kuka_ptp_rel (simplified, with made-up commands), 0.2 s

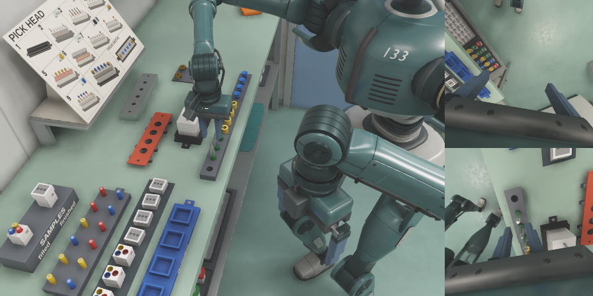R joints 103 53 -110 116 -87 78 16, 406 -217 101, -1 -1 -100, 71 -70 0, 28. L joints 99 46 -76 96 -82 109 -128, 466 230 264, 0 0 -100, 0 100 0, 110. Torso joints 427. Base. Camera 745 491 822, -33 -63 -70, -86 51 -6

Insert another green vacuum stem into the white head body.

R: PTP_REL {A1 -1.34, A2 -0.83, A3 0.62, A4 -0.63, A5 -0.71, A6 -0.15, A7 0.43}
L: PTP_REL {A1 -0.18, A2 0.11, A3 -0.06, A4 0.00, A5 -0.12, A6 -0.17, A7 -0.15}
SET_torso({t1 1.2})
